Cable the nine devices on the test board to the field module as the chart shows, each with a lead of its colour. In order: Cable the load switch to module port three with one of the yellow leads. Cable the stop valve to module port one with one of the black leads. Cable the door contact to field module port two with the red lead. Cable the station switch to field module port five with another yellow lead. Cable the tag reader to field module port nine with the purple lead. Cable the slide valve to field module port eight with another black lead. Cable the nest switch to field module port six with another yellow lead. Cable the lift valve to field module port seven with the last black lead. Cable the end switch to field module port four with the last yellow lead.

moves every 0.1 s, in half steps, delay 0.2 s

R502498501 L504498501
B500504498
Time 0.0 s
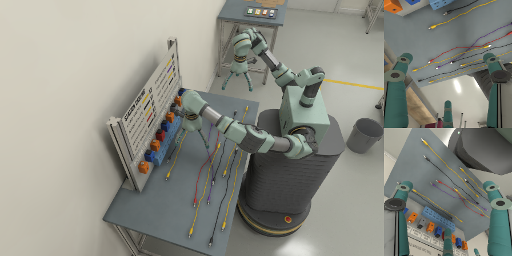C549 R553726525501600500487500401142t500418647i571541647m429541647e578694584 L493741444500600500513500599142t500582647i571459647m429459647e551701409

B499515491
B499530482
B498544473
R502496482 B499554468
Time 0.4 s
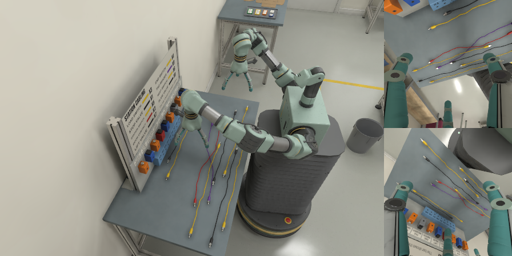C549 R553726524501600499485499401142t500418647i571541647m429541647e580694580 L492741444500600499516501599142t500582647i571459647m429459647e549701406

B498561464
B499562463
B498559464
B499551469
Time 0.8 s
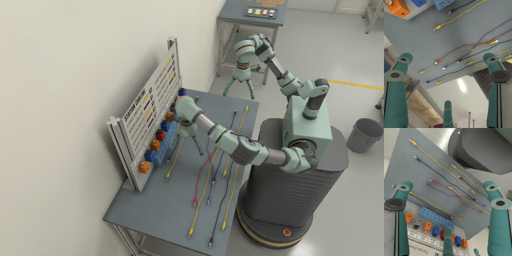C549 R554726508501600500477500403142t500418647i571541647m429541647e584694567 L486741434500600500523500597142t500582647i571459647m429459647e542701396

L504496508 B499540476
B499525485
hold
hold
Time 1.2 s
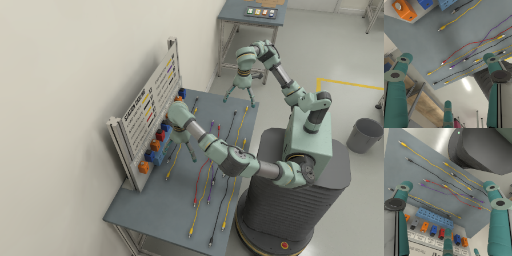C549 R553726496501600500469500405142t500418647i571541647m429541647e590694552 L480742427500600500531500595142t500582647i571459647m429459647e532701385

hold
hold
hold
hold
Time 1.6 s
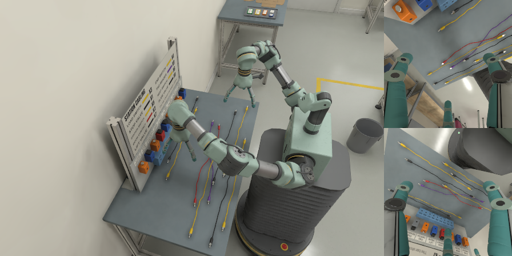C549 R554726498501600499468499405142t500418647i571541647m429541647e590694550 L481741429500600500532500595142t500582647i571459647m429459647e531701383

hold
hold
hold
hold
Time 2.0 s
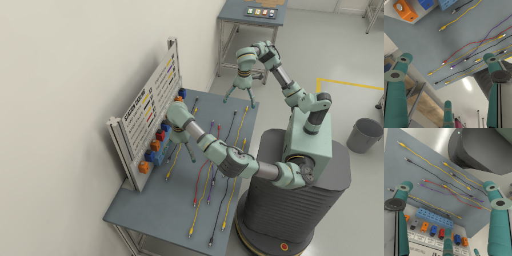C549 R554726496501600500469500405142t500418647i571541647m429541647e590694549 L480741427500600500532500595142t500582647i571459647m429459647e531701383

hold
hold
hold
hold
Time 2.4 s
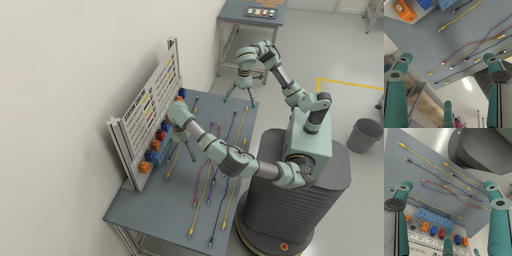C549 R554726496501600500469500405142t500418647i571541647m429541647e590694549 L480741428500600500532500595142t500582647i571459647m429459647e531701383

hold
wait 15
R500502525492494504500t500502500i499499500m501499500 L506500472510500497500t500498500i498501500m502501500
R496508554483486507500t500510500i492495500m508495500 L509504439519500494500t500490500i491505500m509505500
R491520599469476515500t500512500i490494500m510494500 L514514395533500491500t500488500i490506500m510506500
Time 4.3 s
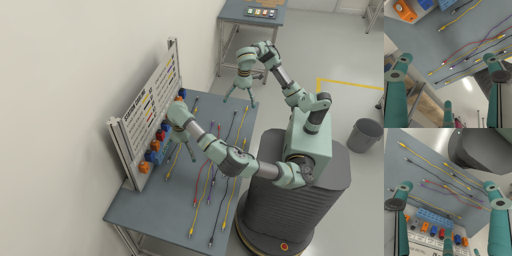C549 R554726496501600500469500405142t500418647i571541647m429541647e590694549 L480741428500600500532500595142t500582647i571459647m429459647e531701383

R490534630461468520500t500511500i491495500m509495500 L520524367545502488500t500489500i490506500m510506500
R492550648454466528500t500507499i491495499m509495499 L525538352553500489500t500493500i491505500m509505500
R498564654453466532500t500506500i491495500m509495500 L531548352556498490500t500494500i490506500m510506500
R508574651454470539500t500505500i490495500m509495500 L538560356558496493500t500495500i490505500m510506500
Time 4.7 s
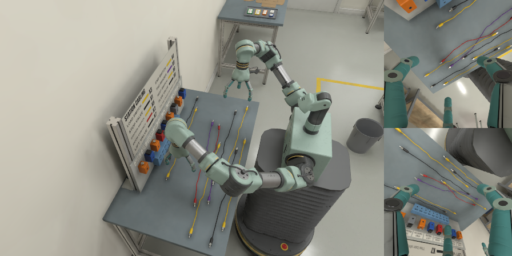C549 R552729511494598483482482403122t500431647i560534647m440534647e596703562 L482744413505598518532481593121t500569647i560466647m440466647e533706366

R517584648457472542500t500506500i490494500m510494500 L544568363559492495500t500494500i490505500m510505500
R527592639460474547500t500507500i490494500m510494500 L551572369558490497500t500493500i490506500m510506500
R534596625461474550500t500508500i490494500m510494500 L554574377560486498500t500492500i490506500m510506500
R537596600464474553500t500508500i490494498m510494498 L555574392559484500500t500492500i490506498m510506498
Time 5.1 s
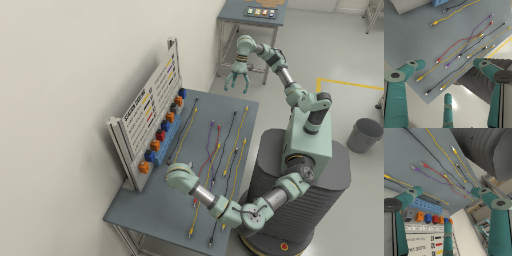C549 R552743537478586453508454412096t500440647i547527647m453527647e620732585 L489755389507585552527448581096t500561647i546473647m454473647e545729331

R535590576466474554500t500508500i490494494m510494494 L551576410558480499500t500492500i490506493m510506493
R523584549465476556500t500508500i490494490m511494490 L539576437556476499500t500491500i490506489m510506489
R511576527465480556500t500508500i489494488m511494488 L522576463554472496500t500492500i489506488m510506488
R492570512465488558500t500512494i490494491m510494491 L493574491551466493500t500489494i490506492m510505492
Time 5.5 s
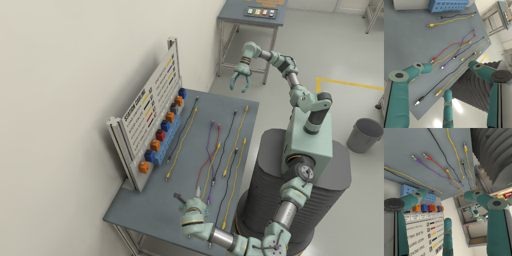C549 R557758550464565433536444426070t500450647i534519641m466519641e643747589 L497766374501564577520425562068t500550647i533481641m467481641e563745315

R472566501465498558500t500512490i490495495m510495495 L466570513546462489500t500488490i492505496m508505496
R444566495467510558500t500511488i497499498m503499498 L435566532540456484500t500488488i498501499m503501499
R419568490468524554500t500512491i496498500m504498500 L414562546533452480500t500488491i497502500m503502500
R387566479474536548500t500509495 L396558561526450475500t500491495i498501500m502501500
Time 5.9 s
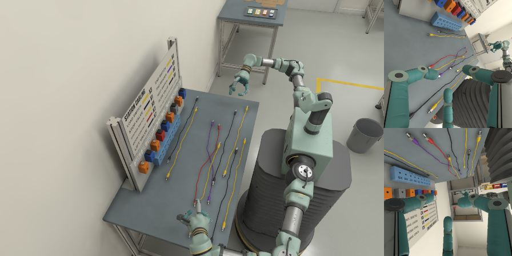C549 R554767551453541422555444438045t500463640i524514633m476514633e651752589 L494776374489544589508411545045t500537640i524486633m476486633e570750311

R360562465477544541500t500507498 L385552574520450473500t500493498
R337546444482548532500t500504500i500499500e404574496 L378550586516452472500t500501501i493504496m507504496e414504550
R328532428485550524500t500499501i493495496m508496496e381580488 L375548594514452473500t500506502i499500500m501500500
R330520416490554516500t500495501i499500500m501500500 L377546603514452473500t500498499m499500500
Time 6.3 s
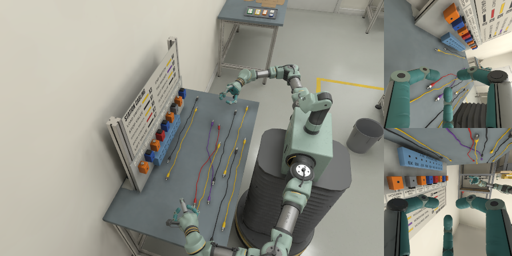C549 R536777548432514428558451435034t500473633i521512633m479512633e648759589 L477785383470533589485406530035t500526633i522488633m478487633e564752314

R343518415495558509500t500502499i499500500m500499500 L381542608511450474500
R377520439506560502500t500504499i503502502m496502502 L392538608512448477500
R411524470517562495500 L400534602511444481500i501500500
R445524506528560487500m499501500 L415532584507442486500
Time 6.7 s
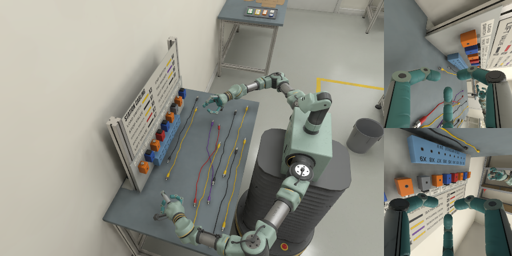C549 R505783535411505454538452421031t500474633i519511632m481511632e625774585 L453795401450533580463408515033t500525633i521488633m479488632e546754327

R465522526535558480500 L430526564506440489500
R480516538539550474500 L448520539503438492500
R489514543542544466500 L464510519500436494500
R497510544544534458500 L480502502498436495500e470482536
